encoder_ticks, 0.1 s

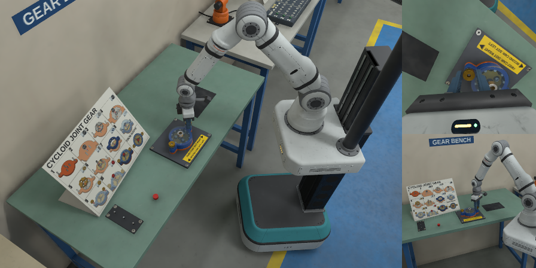R joints 8 38 112 0 31 168, 549 -73 71, -1 0 -100, -7 100 0, 33. Torso joints 580. Base. Camera 543 897 1199, -3 -62 -78, -100 6 0
2144,2476,3320,2047,2400,3958,33,580,0,0,2048

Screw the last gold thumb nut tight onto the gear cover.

2144,2476,3319,2048,2400,3957,36,580,0,0,2048
